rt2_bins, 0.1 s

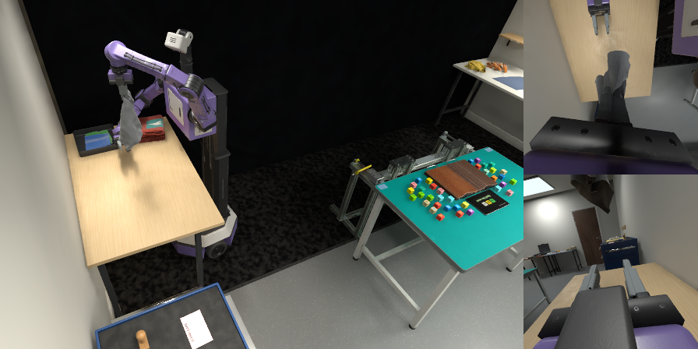R 432 -6 1021, 13 98 18, 99 -13 0, 44. L 421 139 1395, 0 0 -100, -92 40 0, 3. Base. Camera 761 1651 2219, -47 -60 -65, -83 56 8

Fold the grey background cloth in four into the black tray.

0 129 131 130 133 127 128 135 125 126 127 128 128 113 241 128 128 128
